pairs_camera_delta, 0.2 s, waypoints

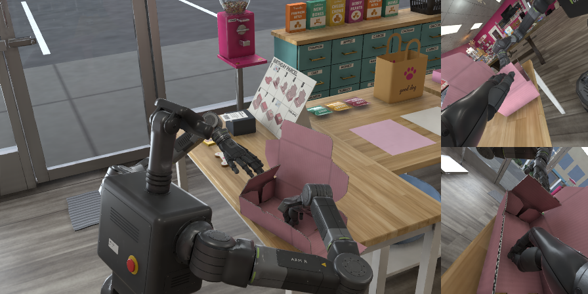R 227 254 1615, 1 84 55, -38 -50 78, 0, tips 12 49 121, 21 47 124, 4 51 124, -12 51 121, -28 53 109. L 63 108 1757, 22 94 24, -60 -7 80, 31, tips 55 -104 74, 27 -143 97, 5 -156 96, -18 -145 98, -40 -123 85. Base. Camera 1738, -5 -89 -45

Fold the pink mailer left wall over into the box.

R: position x=+1 y=+13 z=+5 rotation rx=-0.9 ry=+0.1 rz=-0.1 thumb thumb_x=+7 thumb_y=+25 thumb_z=-14 index index_x=-2 index_y=-15 index_z=-7 middle middle_x=+1 middle_y=-8 middle_z=-3 ring ring_x=+0 ring_y=+1 ring_z=+0 little little_x=+0 little_y=+0 little_z=+0 | L: position x=+14 y=+9 z=-16 rotation rx=+6.9 ry=-3.1 rz=+5.2 grip=-1 thumb thumb_x=-1 thumb_y=-1 thumb_z=+0 index index_x=-1 index_y=-1 index_z=+0 middle middle_x=+0 middle_y=+3 middle_z=+5 ring ring_x=+0 ring_y=+0 ring_z=+0 little little_x=+0 little_y=+0 little_z=+0 | base forward=+0 left=+0 turn_left=+0.0
